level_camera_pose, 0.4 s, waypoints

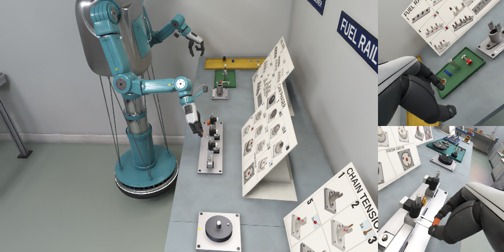R 8 766 1008, 34 94 -6, -13 -1 -99, 5, tips 16 32 124, 17 59 125, 7 45 62. L 11 680 1685, 1 100 0, -99 1 10, 21, tips 15 -22 124, 15 -72 125, 6 -43 74. Base. Camera 1704, -3 58 81, 100 6 0
R502692502534594494487499401005t500500500i500500500m500500500 L503670671501600500401501510021t500500500i500500500m500500500 B500500500

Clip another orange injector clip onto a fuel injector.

R502693502534594495487499401000t502514496i502486495 Lm500500501
